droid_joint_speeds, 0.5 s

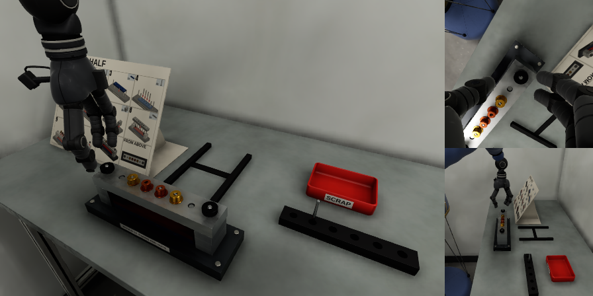R joints 122 22 -106 124 -71 23 159, 575 5 166, 0 0 -100, 84 54 0, 59, tips 0 -47 177, 15 35 178, -15 35 178. Torso joints 605. Base. Camera 319 -420 435, 74 40 -54, 47 -88 -1

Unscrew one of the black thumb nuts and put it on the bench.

[0.00, 0.00, 0.01, 0.00, 0.00, 0.01, 0.01, 0.71, 0.000, 0.016, -0.002, 0.000, -0.010, -0.002, 0.000, -0.010, -0.002, 0.000, 0.000, 0.000, 0.000]
